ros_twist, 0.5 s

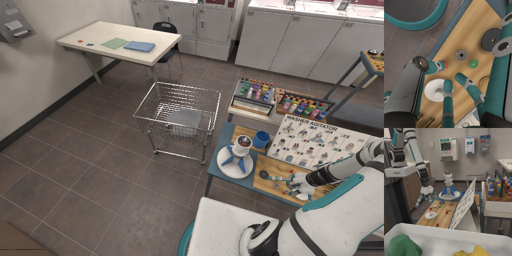R 400 -225 806, 2 15 -99, 92 -39 -5, 28, tips 0 -22 146, 113 -37 129, 13 18 147, -13 18 146, -112 -37 129. Base. Camera 14 206 1645, 59 17 -79, 28 -96 0

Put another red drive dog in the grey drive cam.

twist: {linear: {x: -0.009, y: -0.025, z: -0.041}, angular: {x: 0.02, y: -0.02, z: 0.18}}
gripper: {position: 0.028}
thumb: {thumb_x: 0.000, thumb_y: 0.000, thumb_z: 0.000}
index: {index_x: 0.000, index_y: 0.000, index_z: 0.000}
middle: {middle_x: 0.000, middle_y: 0.000, middle_z: 0.000}
ring: {ring_x: 0.000, ring_y: 0.000, ring_z: 0.000}
little: {little_x: 0.000, little_y: 0.000, little_z: 0.000}
cmd_vel: {linear: {x: 0.000, y: 0.000}, angular: {z: 0.000}}
